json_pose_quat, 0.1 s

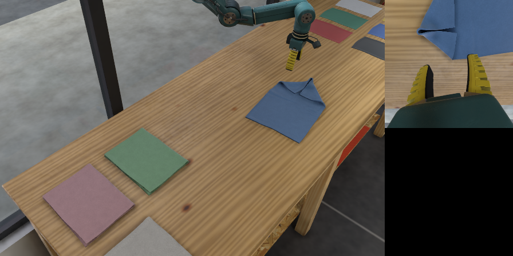R 262 153 130, -1 0 -100, 20 -98 0, 75. Base. Camera 834 -1114 1026, -49 52 -70, 74 68 -1
{"arm": {"position": [0.262, 0.153, 0.130], "rotation": [0.002, 0.995, 0.099, -0.005], "gripper": 0.075}, "base": [0.000, 0.000, 0.000]}

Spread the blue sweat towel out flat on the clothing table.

{"arm": {"position": [0.273, 0.148, 0.104], "rotation": [0.001, 0.985, 0.170, -0.002], "gripper": 0.071}}
